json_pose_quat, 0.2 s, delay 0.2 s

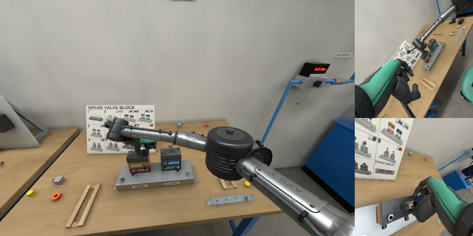R 545 84 162, 0 -1 -100, 76 -66 0, 1, tips 17 35 106, 18 58 108, 6 44 65, -10 41 58, -22 41 53. L 270 329 446, 0 0 -100, -86 51 0, 12, tips 17 -28 106, 17 -67 108, 6 -44 74, -10 -40 66, -21 -39 59. Base. Camera 115 -9 600, 85 -10 -52, -11 -99 1
{"right": {"position": [0.545, 0.084, 0.162], "rotation": [0.003, 0.910, 0.415, -0.002], "gripper": 0.001, "thumb": [0.017, 0.035, 0.106], "index": [0.018, 0.058, 0.108], "middle": [0.006, 0.044, 0.065], "ring": [-0.010, 0.041, 0.058], "little": [-0.022, 0.041, 0.053]}, "left": {"position": [0.270, 0.329, 0.446], "rotation": [0.001, 0.497, -0.868, 0.001], "gripper": 0.012, "thumb": [0.017, -0.028, 0.106], "index": [0.017, -0.067, 0.108], "middle": [0.006, -0.044, 0.074], "ring": [-0.010, -0.040, 0.066], "little": [-0.021, -0.039, 0.059]}, "base": [0.000, 0.000, 0.000]}

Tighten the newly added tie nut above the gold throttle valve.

{"right": {"position": [0.546, 0.082, 0.161], "rotation": [0.002, 0.641, 0.768, -0.007], "gripper": 0.012, "thumb": [0.017, 0.027, 0.107], "index": [0.017, 0.066, 0.108], "middle": [0.006, 0.044, 0.070], "ring": [-0.010, 0.041, 0.061], "little": [-0.022, 0.041, 0.055]}, "left": {"index": [0.017, -0.066, 0.108], "middle": [0.006, -0.044, 0.075], "ring": [-0.010, -0.040, 0.065]}}
